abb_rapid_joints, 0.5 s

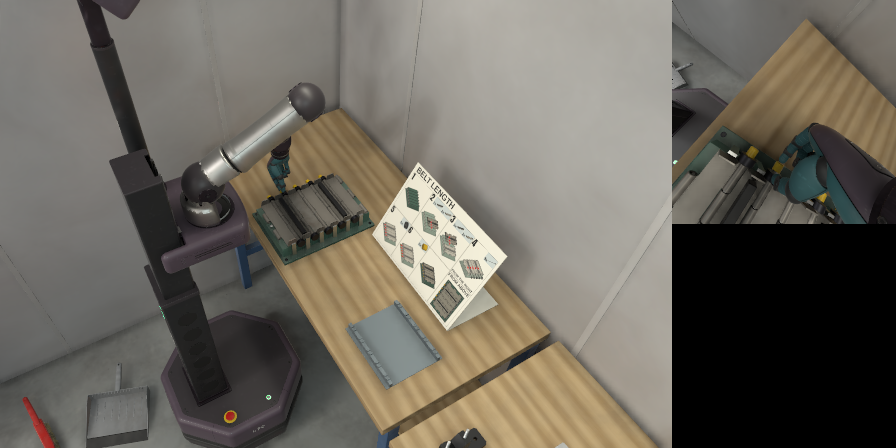R joints 8 59 46 116 -71 36 -4, 354 176 72, 0 -53 -85, -1 85 -53, 8, tips 15 30 124, 15 63 125, 7 44 74, -10 40 66, -21 39 59. Torso joints 825. Base. Camera -173 -1131 1488, 32 57 -75, 87 -49 1
MoveAbsJ [7.7,58.5,46.5,116.2,-70.6,35.8,-4.0], vmax, fine, tool0;
g_MoveTo 8.4;
Set_thumb [15.1,30.1,124.2];
Set_index [15.4,63.3,125.0];
Set_middle [6.6,43.6,73.8];
Set_ring [-9.8,40.4,65.8];
Set_little [-21.3,39.0,59.4];
Set_torso [825.3];
Set_base [0.0,0.0,0.0];

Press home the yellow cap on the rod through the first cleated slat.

MoveAbsJ [7.5,59.3,45.1,116.1,-71.9,34.6,-3.7], vmax, fine, tool0;
g_MoveTo 8.3;
Set_thumb [14.9,30.0,124.2];
Set_index [14.9,63.1,125.1];
Set_middle [6.6,43.5,73.8];
Set_ring [-9.8,40.4,65.9];
Set_little [-21.0,39.0,59.4];
